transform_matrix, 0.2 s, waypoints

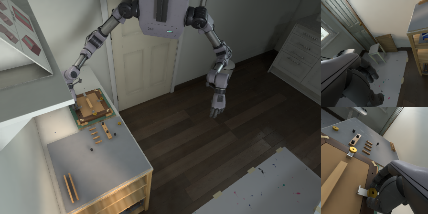R 412 -522 61, 2 2 -100, 90 44 2, 20, tips 15 30 123, 22 65 125, 5 64 125, -11 40 62, -27 38 56. L 401 401 202, 0 -1 -100, -100 1 0, 34, tips 15 -23 124, 23 -71 125, 5 -71 125, -11 -40 66, -27 -38 60. Base. Camera 1288 117 1142, -68 -4 -73, -14 99 8
right matrix: -0.443 0.897 0.015 0.412 0.897 0.442 0.016 -0.522 0.007 0.021 -1.000 0.061; gripper: 0.020; thumb: 0.015 0.030 0.123; index: 0.022 0.065 0.125; middle: 0.005 0.064 0.125; ring: -0.011 0.040 0.062; little: -0.027 0.038 0.056
left matrix: -0.006 -1.000 0.005 0.401 -1.000 0.006 -0.008 0.401 0.008 -0.005 -1.000 0.202; gripper: 0.034; thumb: 0.015 -0.023 0.124; index: 0.023 -0.071 0.125; middle: 0.005 -0.071 0.125; ring: -0.011 -0.040 0.066; little: -0.027 -0.038 0.060
base: 0.000 0.000 0.000

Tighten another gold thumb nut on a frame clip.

right matrix: -0.109 0.994 0.028 0.412 0.994 0.109 0.008 -0.521 0.005 0.029 -1.000 0.061; gripper: 0.004; thumb: 0.015 0.035 0.122; index: 0.022 0.061 0.124; middle: 0.005 0.061 0.124; ring: -0.011 0.040 0.059; little: -0.027 0.039 0.054
left matrix: -0.006 -1.000 0.005 0.402 -1.000 0.006 -0.007 0.401 0.007 -0.005 -1.000 0.202; middle: 0.005 -0.071 0.124; little: -0.027 -0.038 0.059
